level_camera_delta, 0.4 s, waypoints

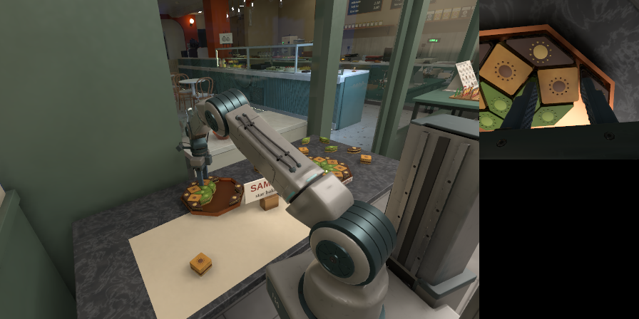R -185 509 859, 0 100 0, 18 0 98, 49. Base. Camera 1415, -3 44 90, 100 6 0

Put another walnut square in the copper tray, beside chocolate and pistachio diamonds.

R525466514500508500500 B500500500
